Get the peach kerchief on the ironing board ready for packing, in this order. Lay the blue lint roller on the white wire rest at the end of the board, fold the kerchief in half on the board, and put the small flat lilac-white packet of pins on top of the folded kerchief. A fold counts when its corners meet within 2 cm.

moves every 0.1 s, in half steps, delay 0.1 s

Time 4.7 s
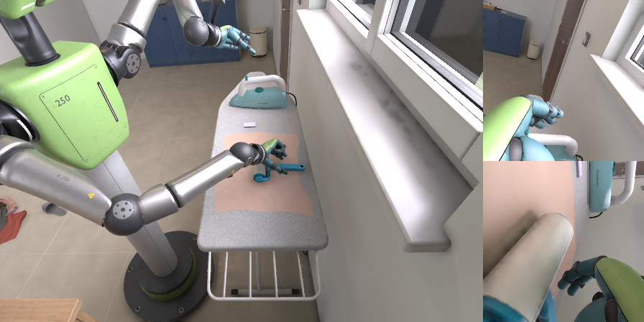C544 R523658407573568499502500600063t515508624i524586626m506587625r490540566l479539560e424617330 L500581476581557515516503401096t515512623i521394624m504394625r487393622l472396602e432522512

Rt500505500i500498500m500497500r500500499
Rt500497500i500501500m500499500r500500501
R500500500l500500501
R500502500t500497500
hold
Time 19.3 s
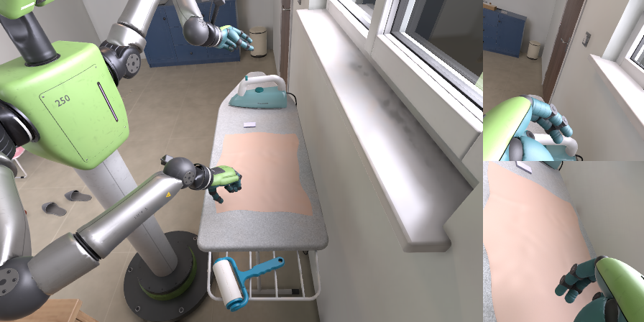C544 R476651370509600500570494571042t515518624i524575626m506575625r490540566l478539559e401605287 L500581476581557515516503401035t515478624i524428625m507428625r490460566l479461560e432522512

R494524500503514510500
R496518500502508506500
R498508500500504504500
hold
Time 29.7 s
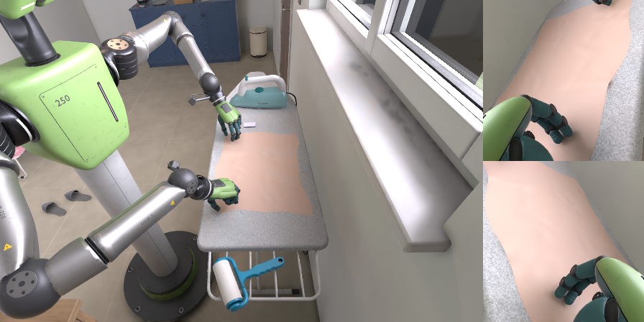C544 R473663371501600501577498563035t515522624i523572625m506572626r490540566l479539560e399610289 L475664459501600499431501572035t515478624i524428625m507428625r490460566l479461560e419576541

hold
Rt500502500i500498500m500496499 Lt500497500i500503500m500503500
Rt500508500i500492500m500491499 Lt500491500i500508500m500508500
Rt500512500i500489500m500488500 L500502500t500488500i500512500m500512500
Rt500512500i500489500m500489500 Lt500489500i500512500m500512500
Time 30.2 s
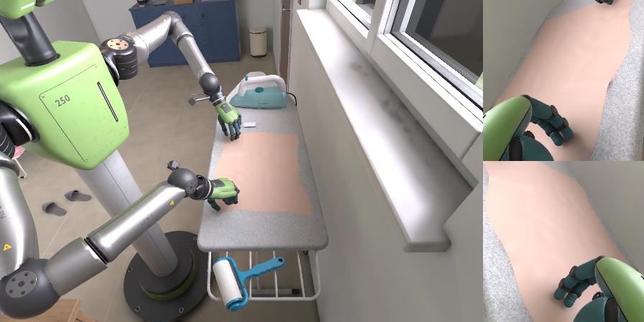C544 R473663371501600501577499563023t515527625i524565625m506564625r490540566l479539560e399610289 L475664459501600499431502572022t515472625i524435626m507435625r490460566l479461560e419576541

R502502500t501506498i500498499m500498499 Lt500497499i500502499m500502499l500500499
Rt502518494i499492497m500492496r500500498l500500498 Lt501485495i499506497m499506497r500500498l500500498
Rt500504500i500496500m500497500r500499500l501500500 Lt503474490i498512496m499511495r500500497l501500497
Rt500498502i500499502m500498502r500500501l501500500 Lt504469486i497516494m499515493r500500497
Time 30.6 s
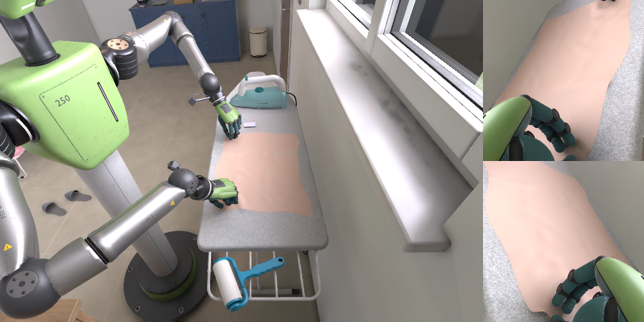C544 R473664371501600501577499563002t516540622i523557624m506557623r490540565l479539559e399610289 L475664459501600499431501572003t515461622i523443624m506442623r490460565l478461559e419576541

Rt499496503i501500502m500501502r500500501l500500501 Lt503480490i498511496m499510495r500500497l501499497
Rt501508498i499497499m500496499r500501499l500500499 Lt499510505i501498502m501496504r500500503l500500502
Rt502520492i498490496m499490495r500500497l500500497 Lt500503502i500501500m501499502r500500502l500500502
Rt502518493m499490496 Lt499510504i501498501m501496503r500500503l500501503
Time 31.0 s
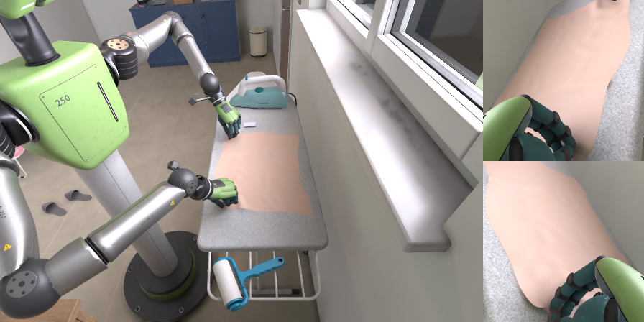C544 R473664371501600501577499563000t516545622i523553624m506553624r490540565l479539558e399611289 L475664459501600499431501572000t516456622i523445625m506446624r490460565l479461558e419576541

Rt499492503i501503502m500504502r500500501l500500501 Li501499501
Ri501503501l500500502 Ll500500501
hold
Rl500500501
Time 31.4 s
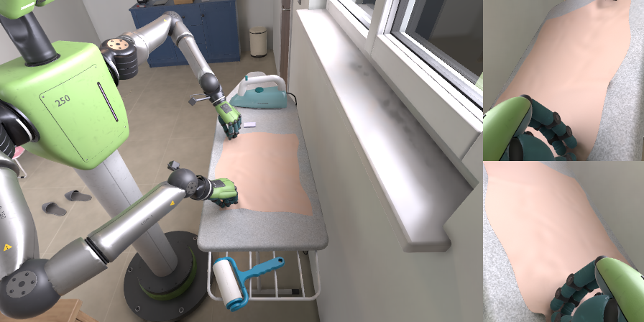C544 R473663371501600501577498563001t515539624i523556625m506556625r490540566l479539559e399611289 L475664459501600499431501572003t515462624i524444626m506444625r490460566l479461560e419576541

Rt500497500 Lt500502501i500499500
Rt500497500
Rt500496500i500501500 Lt501503501i500498500m500499500
R502494504t500491500i500506500m500507500 L502496498t501509500i500494500m500493500
R506486508t500484500i500512501m501514500 L506486496t501517500i500488500m500488500
R513486511498500502500t500483500i500516501m500517500 L512486491502500502500t500518499i500484500m500484500
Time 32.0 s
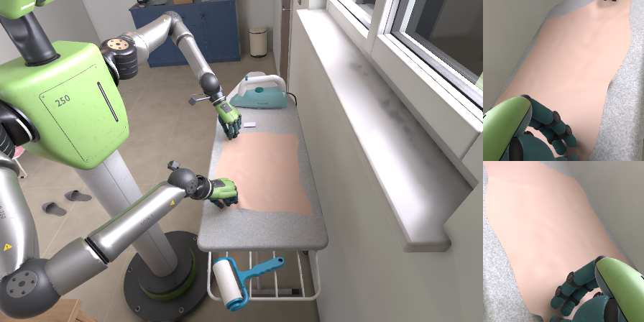C544 R473663371501600501578499563008t515535624i524558625m506558625r490540566l478539560e400610289 L475664459501600499431501572008t515465625i524442625m506442625r490460566l479461560e419576541

R515494515t500484500i500517500m500517500 L515492487t499516500i500483500m500483500
R513498511i500513499 L513498489t499510500i500488500m500487500
Rm500506500 Li500493500m500493500
Ri500503500
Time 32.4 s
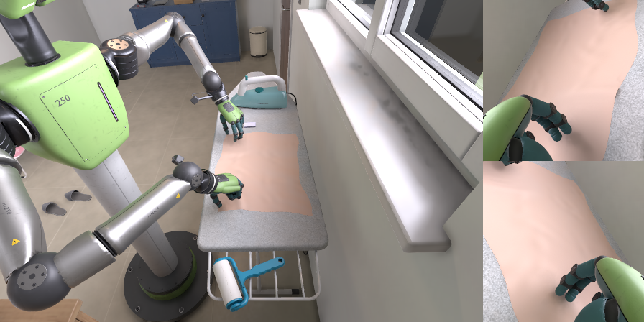C544 R476661374500600500578500563049t515515624i524579625m506579625r490540566l478539560e403610292 L477662457500600500430500572050t515485624i524421626m506421625r490460566l479461560e422577540

R500500500
hold
R500504500 L500504498
R500510500 L502510496
R500512500 L502512496498500500500
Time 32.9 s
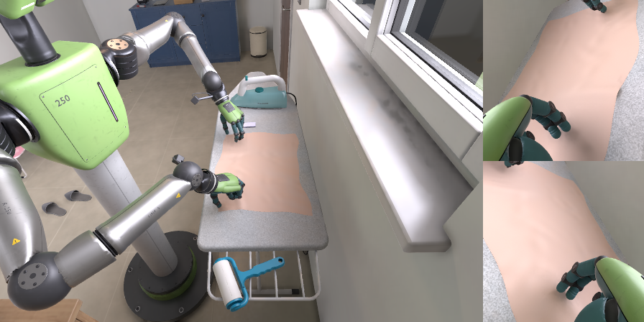C544 R476662374500600500578500563052t515513624i524581625m506580625r490540566l478539560e403610292 L478662457500600500431500572052t515487624i524420626m506420625r490460566l479461560e422577539

R500510500 L500510498
R500506500 L500506500
R500504500
R500502500500502500500
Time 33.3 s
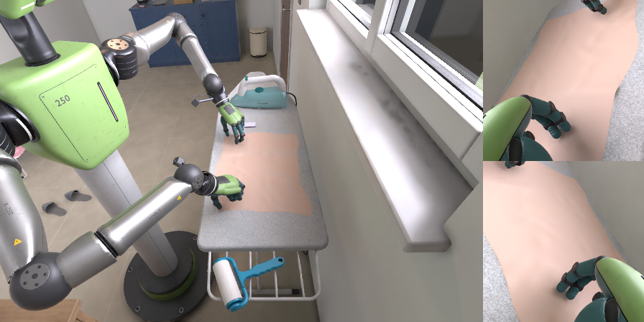C544 R476663374500600500577500563052t515513624i524581625m506580625r490540566l478539560e403611292 L478664456500600499431501572052t515487624i524420626m506420625r490460566l479461560e423578539

hold
Lt501500500
Rt500502500i500499500m500499500 Lt501498500i500501500m500501500
Rt500507500i500493500m500493500 L500502500t500492500i500507500m500507500
Rt500512500i500488500m500488500 Lt500488500i500512500m500512500
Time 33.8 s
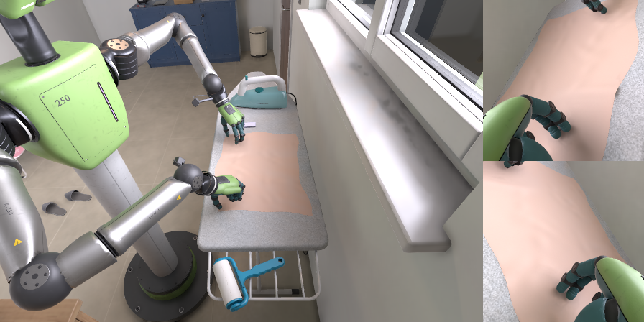C544 R476663374500600500578500563048t515516624i524579625m506579625r490540566l478539560e403611292 L478664456500600499431501572050t515486624i524422626m506422625r490460566l479461560e423578539

Rt500512500i500488500m500488500 Lt500488500i500513500m500512500
Rt500510500i500488500m500488500 Lt500489500i500513500m500512500
Rt500510500i500487500m500488500 Lt500488500i500513500m500512500
Rt500510500i500491500m500489500 Lt500488500i500507500m500505500
